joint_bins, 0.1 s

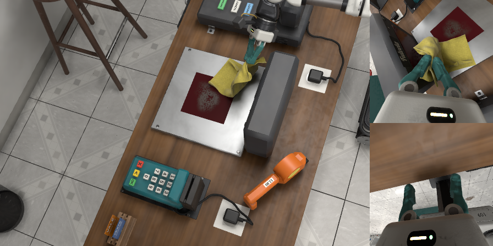R joints -32 20 2 105 -1 55 35, 399 46 58, 1 0 -100, 0 -100 0, 72. L joints 25 64 42 33 97 -79 33, 639 449 151, 14 71 -69, 59 -62 -52, 2. Torso joints 612. Camera 437 1037 1256, 26 -29 -92, -92 -36 -14

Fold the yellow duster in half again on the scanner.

128 128 128 128 128 128 128 255 128 129 127 129 127 128 129 17 128
